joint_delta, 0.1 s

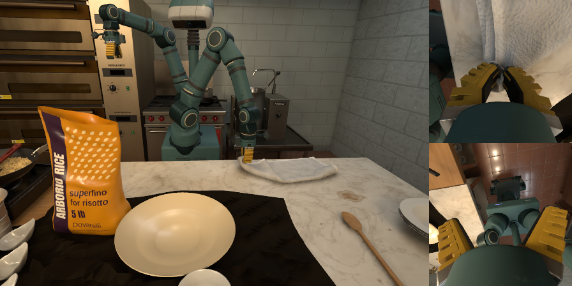R joints -44 19 6 77 -15 100 49, 390 48 448, 0 0 -100, 0 -100 0, 87. L joints 36 -28 -103 135 -25 28 58, -217 366 50, 0 0 -100, 0 100 0, 7. Torso joints 128. Camera 5 1302 490, -8 -93 -36, -100 8 2

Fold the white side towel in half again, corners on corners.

L494501495504499494504501
